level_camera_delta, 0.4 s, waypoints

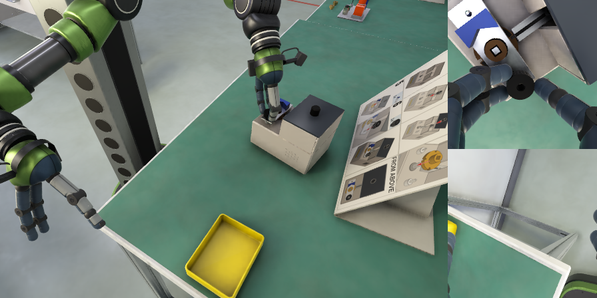R -274 427 212, 31 80 -51, -91 41 9, 126, tips 0 -75 146, 12 74 147, -12 74 147. L 109 406 492, 14 98 -12, 15 -14 -98, 22, tips 0 20 145, 12 -18 146, -12 -20 147. Base. Camera 522, 0 74 67, 100 0 0

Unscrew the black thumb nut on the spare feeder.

R500500500500500500500 L498501500513598488505t500502500i500497500m500498500 B500500500
